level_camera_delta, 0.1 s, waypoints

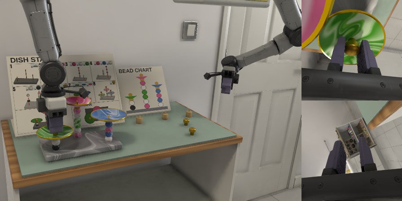R 352 333 1342, -26 44 -86, 13 90 42, 26. L -276 375 902, 1 100 0, 49 0 -87, 25. Base. Camera 1304, 2 29 96, 100 -5 0

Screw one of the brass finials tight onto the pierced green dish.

R500500500500500501500 L498500500501599501475 B500500500
